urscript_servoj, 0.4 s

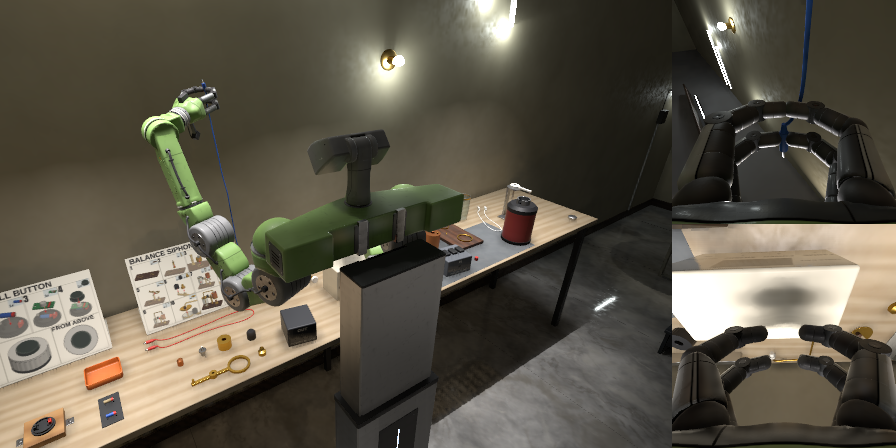R joints 16 -13 81 59 125 146 17, 530 -309 215, 26 0 -97, 0 100 0, 30, tips 18 -23 130, 18 22 130, -18 22 130, -18 -22 130. L joints 22 58 68 32 104 -82 -89, 613 163 871, 61 -75 26, 77 63 0, 0, tips 19 6 129, 18 -3 130, -18 -10 129, -18 10 129. Torso joints 734. Base. Camera -718 546 1085, 75 -48 -45, -54 -84 -1
servoj([0.2835, -0.2281, 1.4104, 1.0270, 2.1900, 2.5538, 0.3019]) # right
rq_move(195) # right
set_thumb([0.018, -0.023, 0.130]) # right
set_index([0.018, 0.022, 0.130]) # right
set_middle([-0.018, 0.022, 0.130]) # right
set_ring([-0.018, -0.022, 0.130]) # right
servoj([0.3870, 1.0096, 1.1934, 0.5506, 1.8078, -1.4392, -1.5537]) # left
rq_move(255) # left
set_thumb([0.019, 0.006, 0.129]) # left
set_index([0.018, -0.003, 0.130]) # left
set_middle([-0.018, -0.010, 0.129]) # left
set_ring([-0.018, 0.010, 0.129]) # left
set_torso([0.734])
set_base([0.000, 0.000, 0.0000])

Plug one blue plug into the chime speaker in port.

rq_move(196) # right
set_index([0.018, 0.023, 0.130]) # right
set_middle([-0.018, 0.023, 0.130]) # right
set_ring([-0.018, -0.023, 0.130]) # right
rq_move(254) # left
set_thumb([0.019, -0.006, 0.121]) # left
set_index([0.018, 0.015, 0.116]) # left
set_middle([-0.018, 0.007, 0.117]) # left
set_ring([-0.018, -0.008, 0.117]) # left
set_base([0.000, 0.000, 0.0001])
